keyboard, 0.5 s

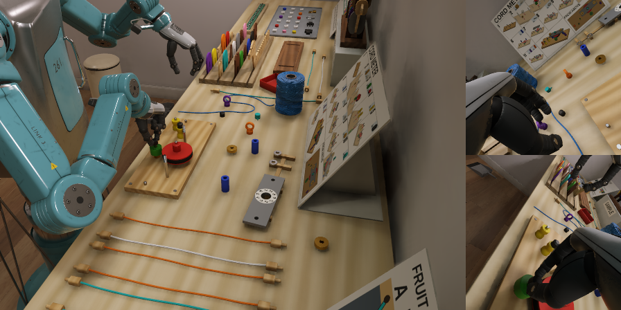R -214 569 855, 1 100 0, 42 0 91, 4, tips 16 32 124, 16 58 125, 7 45 63. L -149 480 1089, 0 100 -1, -99 0 12, 32, tips 15 -23 124, 22 -70 125, 4 -71 125. Base. Camera 643, -1 59 81, 100 1 0

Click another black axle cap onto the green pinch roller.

R> f2 x4 L> x1
